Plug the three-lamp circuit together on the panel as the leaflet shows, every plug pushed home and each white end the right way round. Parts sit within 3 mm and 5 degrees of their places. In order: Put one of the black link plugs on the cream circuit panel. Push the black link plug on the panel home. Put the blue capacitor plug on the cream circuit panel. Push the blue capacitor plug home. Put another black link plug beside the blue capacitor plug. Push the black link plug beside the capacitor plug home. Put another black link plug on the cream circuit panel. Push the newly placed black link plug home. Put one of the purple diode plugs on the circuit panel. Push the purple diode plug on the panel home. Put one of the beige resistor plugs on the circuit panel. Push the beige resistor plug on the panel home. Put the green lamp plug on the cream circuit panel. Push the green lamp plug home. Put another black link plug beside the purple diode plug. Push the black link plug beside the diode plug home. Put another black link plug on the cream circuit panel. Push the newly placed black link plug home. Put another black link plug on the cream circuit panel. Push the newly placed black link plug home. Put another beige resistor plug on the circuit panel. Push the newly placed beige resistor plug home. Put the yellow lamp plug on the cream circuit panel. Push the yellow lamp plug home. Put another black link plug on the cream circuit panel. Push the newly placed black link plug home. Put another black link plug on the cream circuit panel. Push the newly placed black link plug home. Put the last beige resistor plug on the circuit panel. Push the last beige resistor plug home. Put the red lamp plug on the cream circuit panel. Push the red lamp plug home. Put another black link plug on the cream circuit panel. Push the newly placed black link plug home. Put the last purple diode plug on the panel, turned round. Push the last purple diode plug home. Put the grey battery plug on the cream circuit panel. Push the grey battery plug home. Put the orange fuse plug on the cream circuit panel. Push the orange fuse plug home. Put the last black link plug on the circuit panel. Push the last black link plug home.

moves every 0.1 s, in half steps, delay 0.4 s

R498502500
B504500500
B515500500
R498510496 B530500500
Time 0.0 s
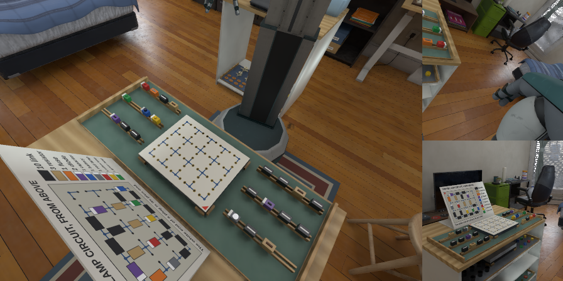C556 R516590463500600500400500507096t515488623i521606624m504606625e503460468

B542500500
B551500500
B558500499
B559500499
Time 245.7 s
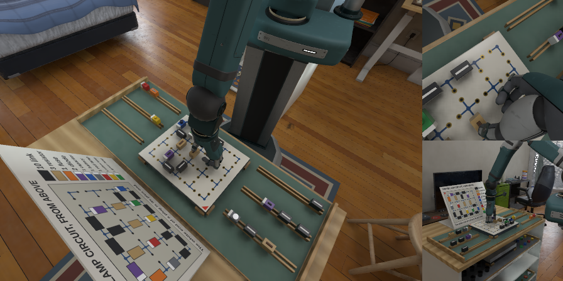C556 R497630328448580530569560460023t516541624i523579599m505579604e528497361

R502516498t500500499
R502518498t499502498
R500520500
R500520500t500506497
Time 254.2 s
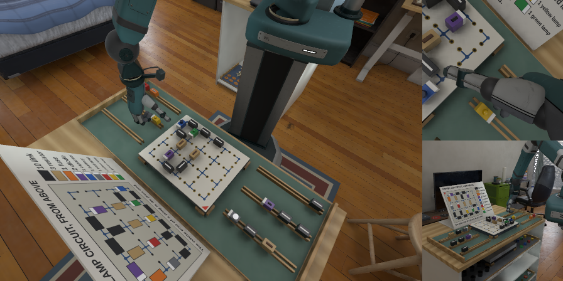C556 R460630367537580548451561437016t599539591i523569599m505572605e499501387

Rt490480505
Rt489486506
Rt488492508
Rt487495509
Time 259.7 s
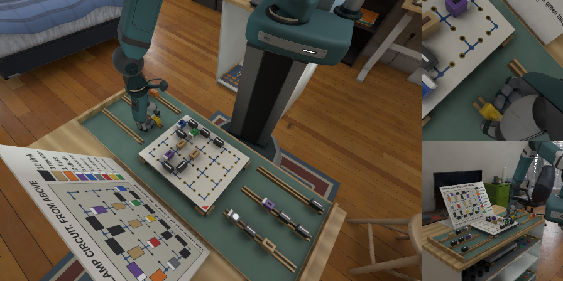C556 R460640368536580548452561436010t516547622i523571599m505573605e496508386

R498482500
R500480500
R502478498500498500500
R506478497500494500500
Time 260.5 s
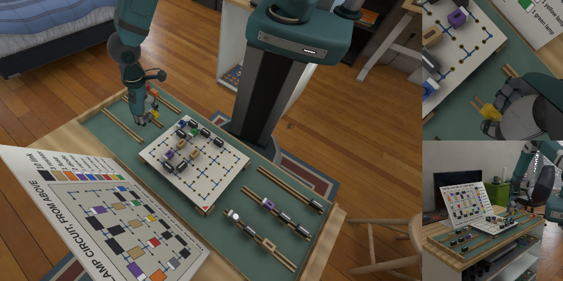C556 R461629368535580549454560435011t516547622i523571600m505574605e500501387

R520494485500480498500
R524498483500476500500
R530502480500472500500
R532506480500470500500
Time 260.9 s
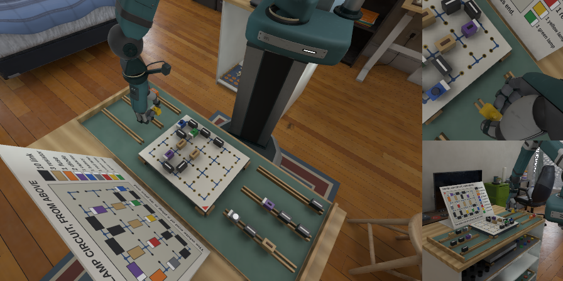C556 R464625366530580553461560431010t516547622i523571600m505574605e503497386

R534508480500468500500
R534508480500466500500
R534510480500468500500
R534508482500468500500
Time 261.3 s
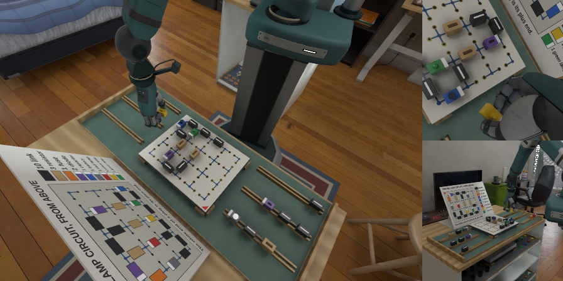C556 R470624361516580558478560423010t516547622i523571600m505574605e507494384

R534506482500466498500
R534506480500466498500
R534508480500468500500
R534508480500468500500
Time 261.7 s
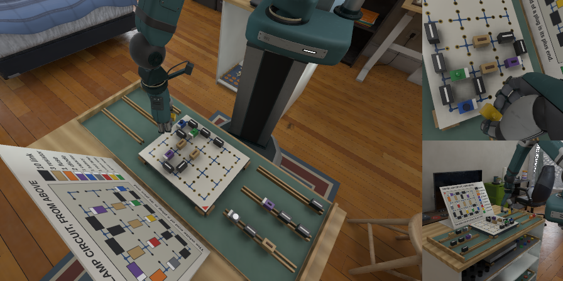C556 R477624357501580560498560420010t516547622i523571600m505574605e512493380

R534510480500466500500
R534510480500466500500
R534508482500468500500
R534508484500468500500
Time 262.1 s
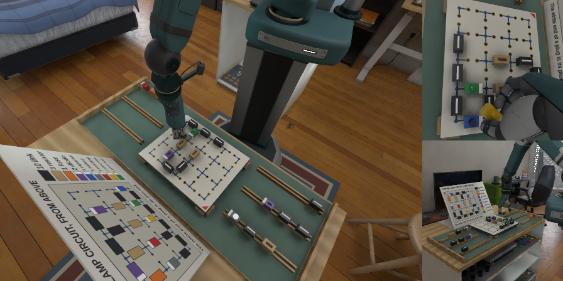C556 R484624353485580559519560423010t516547622i523571600m505574605e516491376

R534508482500468500500
R532508482500468500500
R530508482500470500500
R528508484500472498500
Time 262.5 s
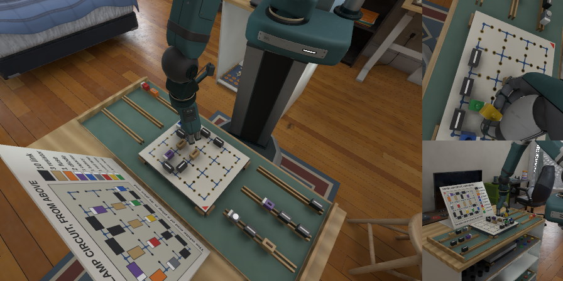C556 R490624349472580554536560429010t516547622i523571600m505574605e521490373

R527508487500474498500
R523508489500478500500
R517508492500482500500
R511510493500486500500
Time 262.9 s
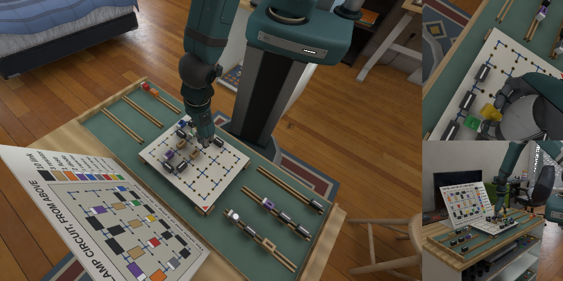C556 R497624344460580545553560440010t516547622i523571600m505574605e526489370

R509514495500490500500
R506520497500494500500
R504526498500496500500
R502532498
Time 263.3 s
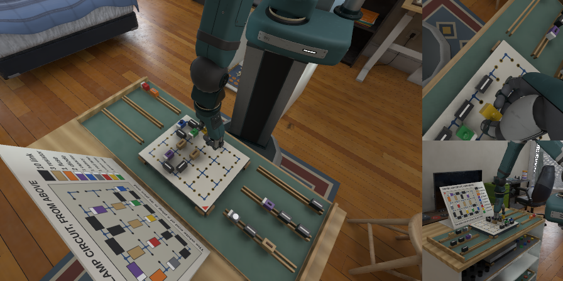C556 R501624342454580539560560448010t516547622i523571600m505574605e528488369

R500536500
R500534502
R500530502
R500522500
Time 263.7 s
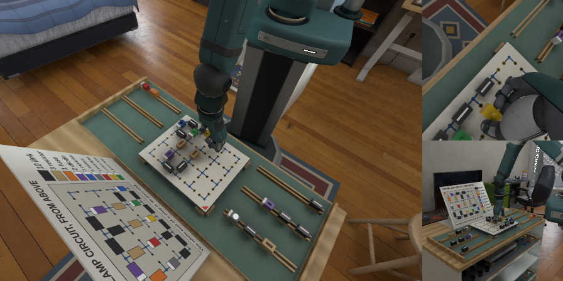C556 R501628342453580538561560449010t516547622i523571600m505574605e528491366

hold
hold
hold
R502508500500498500500
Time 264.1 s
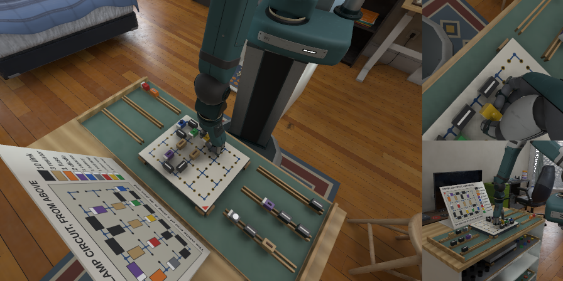C556 R501633342453580538561560449010t516547622i523571600m505574605e526494364

hold
R504508500500498500500
R504508498500496500500
hold
R500510500
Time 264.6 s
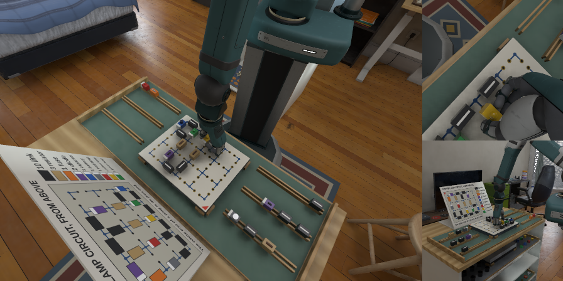C556 R502633342453580538562560450010t516547622i523571600m505574605e526494364

R500512502
R500512500
R500512500
R500512500
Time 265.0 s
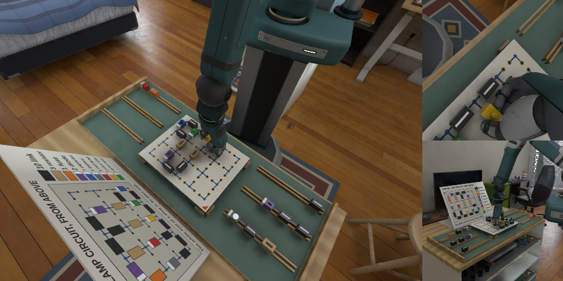C556 R502633341452580537563560451010t516547622i523571600m505574605e527494364

hold
R500512502
hold
hold
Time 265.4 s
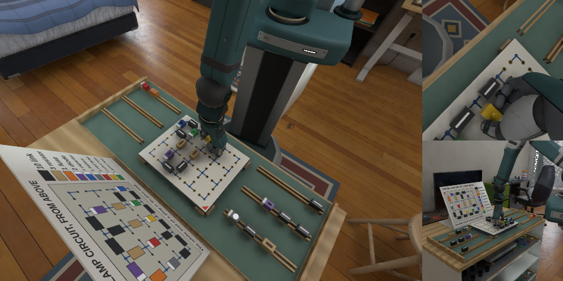C556 R502634341452580537563560451010t516547622i523571600m505573605e526495363

hold
Rt500489503i500499500m500499500
Rt501489503i500499500
Rt501489503i500501500m500501500
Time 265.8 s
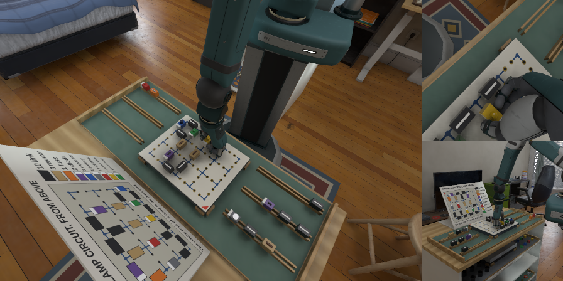C556 R502634342452580537563560451010t516547622i523571600m505573605e526495363

Rt499491502i500501500m500501500
Rt498496501
Rt498500500
Rt499503499
hold
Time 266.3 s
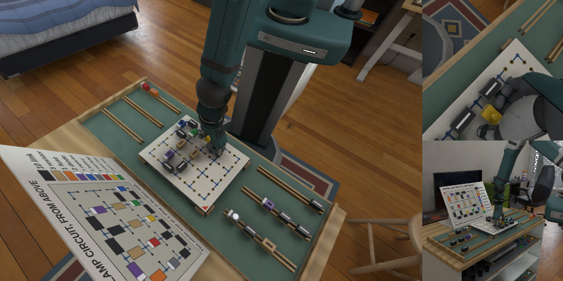C556 R502634342452580537563560451022t517535625i523571600m505574605e526496363

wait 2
R500504500t500501500
R500498500
R498492500
R498490500
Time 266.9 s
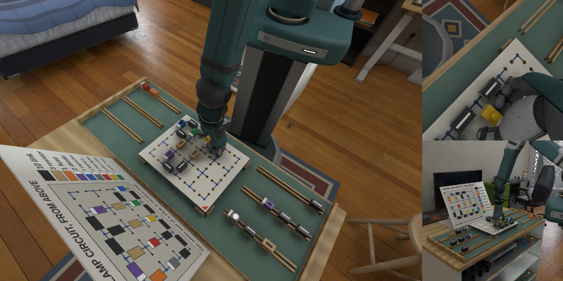C556 R502634342452580537563560451021t515536625i523571600m505574605e526496363

R500488500
R506490497
R511496495
R517502490
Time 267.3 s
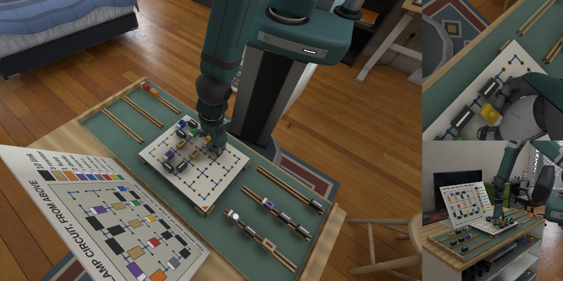C556 R502631342452580537563560451020t515537625i523571600m505574605e527493365

R521506487
R519506490
R515506492
R507508495
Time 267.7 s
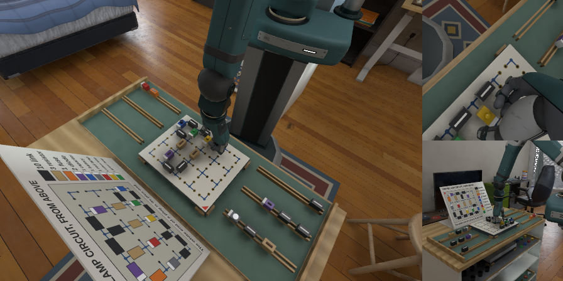C556 R504629340452580537563560451020t515537625i523571600m505574605e529491365

R502512498
R500514500
R500514500
R500516498
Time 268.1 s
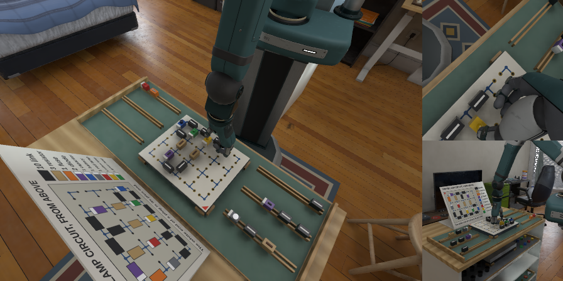C556 R507628338452580537563560451020t515537625i523571600m505574605e531491364

R500518498
R500518498
R500518498t499500499
R500520500t499499499
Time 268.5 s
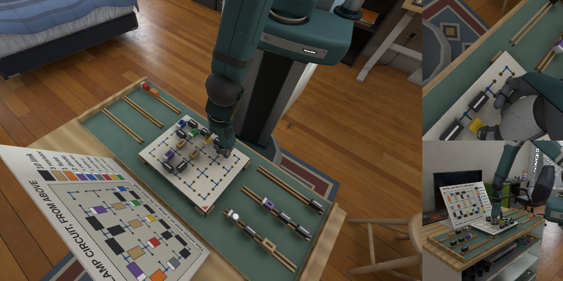C556 R507630338452580537563560451021t515536625i523571600m505574605e531492363

R500520500
R500518500t500504499
R498518500t501510498
R498518502t502514497
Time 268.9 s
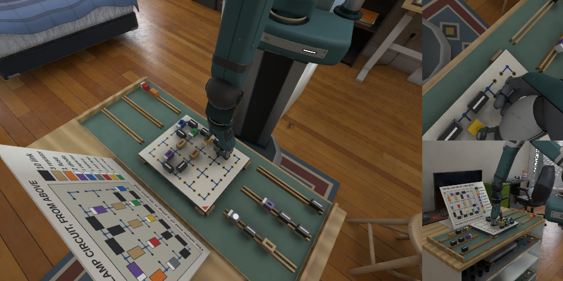C556 R508632338452580537563560451024t515534625i523571600m505574605e530494362

Rt502514497
Rt502514496
Rt502513496
hold
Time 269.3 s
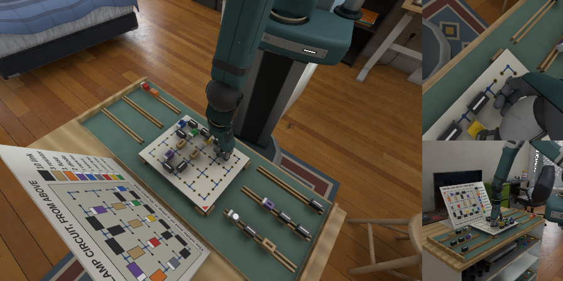C556 R508633338452580537563560451021t515536624i523571600m505574605e530494361

Rt502511497
Rt502506498
Rt502504499
R502510500
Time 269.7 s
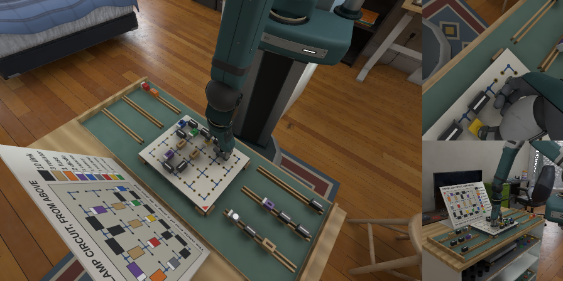C556 R507633338452580537563560451019t515538624i523571600m505574605e530494362

R502502500
R500494502t502505499
R500484502
R500478500t499501500
R500484498t498501500
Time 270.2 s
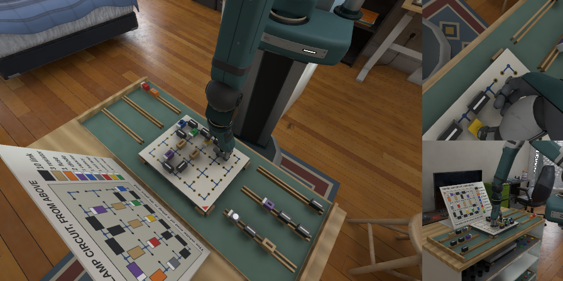C556 R508632338452580537563560451020t515538624i523571600m505574605e530494362

R500490496500502500500
R501498496500504500500
R503504492500506500500
R504506487500510500500
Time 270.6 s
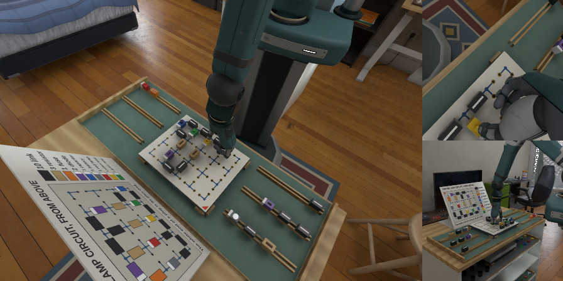C556 R508627338452580537563560451015t516542623i523571600m505574605e532490365

R506508483500512500500
R509508477500516500500
R511510472500518500500
R512510466500522500500
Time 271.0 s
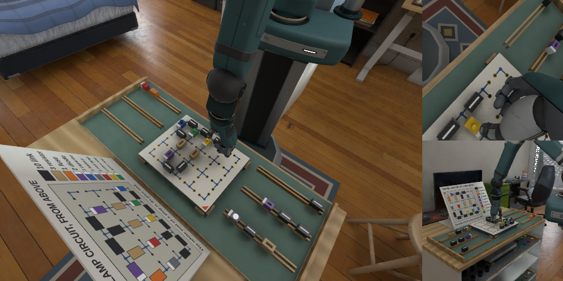C556 R508625337454580539561560449015t515543623i523571600m505574605e533490365

R514508464500526500500
R517508462500528500500
R519508459500530500500
R519508457500532500500
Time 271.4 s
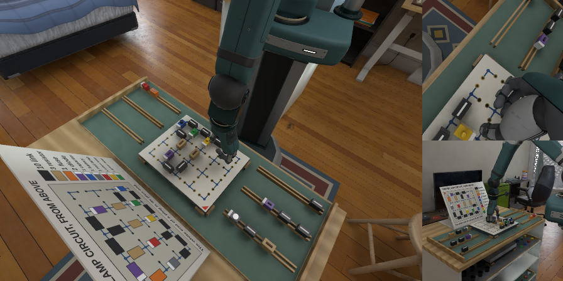C556 R511626330460580545552560440015t515543623i523571600m505574605e534492362

R517508456500534500500
R519508455500534500500
R518508453498532500500
R519508455498532500500
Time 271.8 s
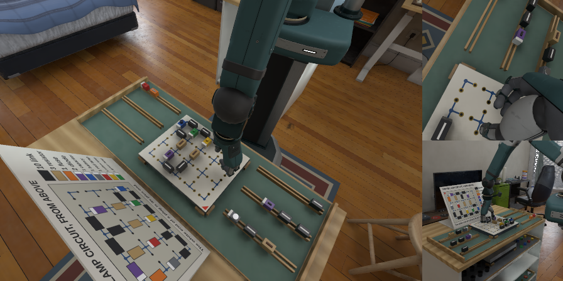C556 R515625323470580553539561431015t515543623i523571600m505574605e536495358

R519508455500532500500
R518508453500532500500
R518506453500532500500
R518506453498532500500
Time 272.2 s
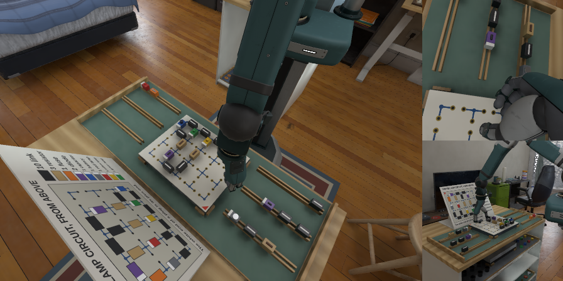C556 R520625311486580559518560422015t515543623i523571600m505574605e538499354

R519508455498534500500
R519508457500534500500
R517508460500532500500
R517508460500532500500
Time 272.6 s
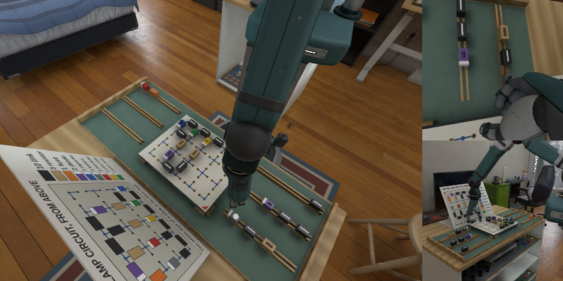C556 R524625302499579561501561421015t515543623i523571600m505574605e540503350

R517510460500532500500
R515510460498530500500
R513510462498528500500
R514508464500526500500
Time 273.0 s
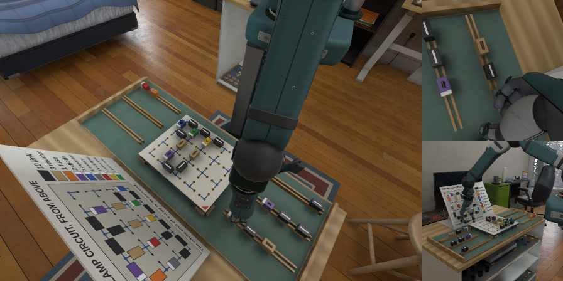C556 R529625293515579559481561423015t515543623i523571600m505574605e542508347

R512506468500524500500
R511506472500520500500
R510510481500516500500
R506512485498512500500
